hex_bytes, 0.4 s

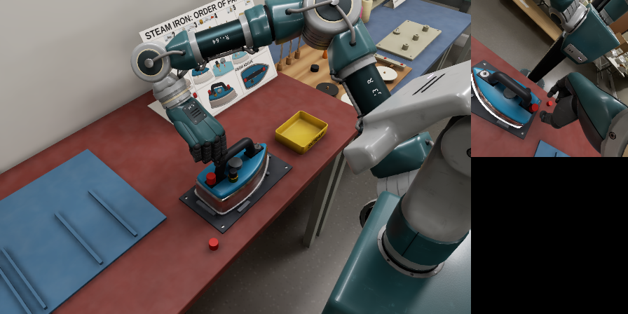R -57 538 513, 0 100 0, 79 0 -62, 20, tips 15 22 124, 15 71 126, 6 44 74, -10 40 66, -21 39 60. Base. Camera 707, 0 72 69, 100 0 0

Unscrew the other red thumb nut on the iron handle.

8037DE87B7F6807B8DCA7800800800800800800800800800800800800800800800800800800
